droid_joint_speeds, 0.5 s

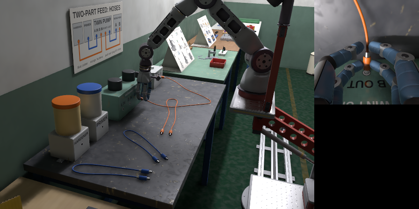R joints -20 42 99 -1 37 -70, 825 203 58, 3 1 -100, -1 100 1, 7, tips 18 -12 147, 18 11 147, -18 13 147, -18 -13 147. Torso joints 430. Base. Camera 280 1584 654, 29 -87 -39, -94 -33 4

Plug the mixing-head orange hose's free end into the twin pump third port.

[0.01, 0.02, -0.06, 0.00, 0.04, -0.01, 0.94, 0.000, 0.000, 0.000, 0.000, 0.000, 0.000, 0.000, -0.002, 0.001, 0.000, 0.003, 0.000, 0.000, 0.000, 0.000, 0.000]
